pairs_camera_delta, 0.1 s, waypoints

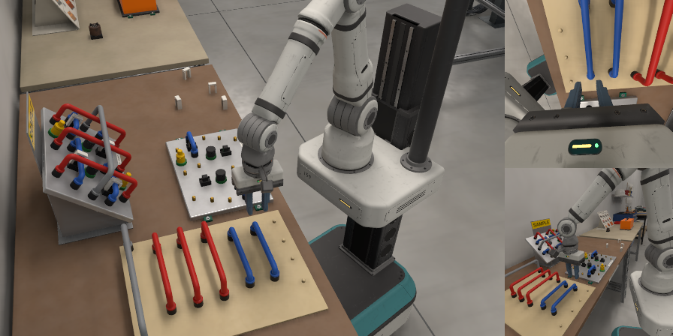R 12 94 1259, 0 76 65, -95 20 -23, 27. Base. Camera 978, 0 -77 -64

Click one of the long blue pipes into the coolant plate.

position x=+3 y=+26 z=-23 rotation rx=-0.2 ry=+0.3 rz=-0.1 | base forward=+0 left=+0 turn_left=+0.0
